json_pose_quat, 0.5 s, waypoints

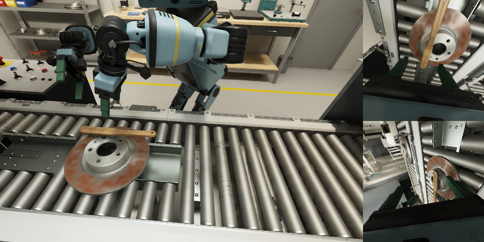R 677 133 1085, 44 76 -47, -24 -40 -88, 110. L 608 304 1082, 20 -20 -96, 72 70 0, 75. Camera 723 757 1402, -50 -55 -68, -76 65 3
{"right": {"position": [0.677, 0.133, 1.085], "rotation": [0.498, -0.827, 0.224, -0.133], "gripper": 0.110}, "left": {"position": [0.608, 0.304, 1.082], "rotation": [0.131, 0.384, 0.912, -0.056], "gripper": 0.075}}

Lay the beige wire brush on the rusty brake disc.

{"left": {"position": [0.599, 0.308, 1.096], "rotation": [0.129, 0.384, 0.913, -0.057]}}
